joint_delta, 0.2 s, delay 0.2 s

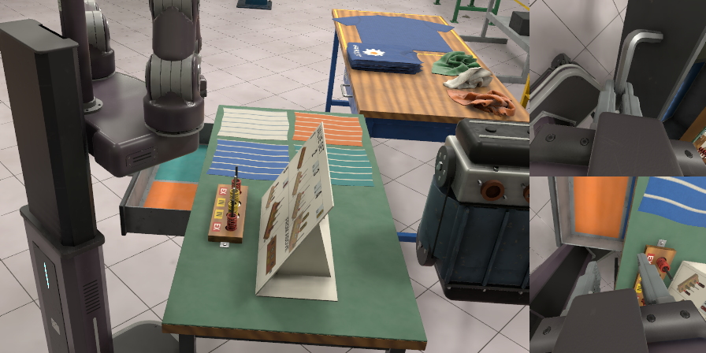R joints -48 21 40 95 1 24 -17, 297 80 1033, 0 0 -100, 90 -43 0, 52. L joints 66 92 21 68 69 35 -90, 283 393 739, 40 -42 -82, 58 -58 58, 12. Torso joints 869. Base. Camera -600 -1136 1732, 61 61 -51, 73 -68 6

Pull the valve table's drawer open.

R499500500500499500502500 L511498501499499499493488 B500500500
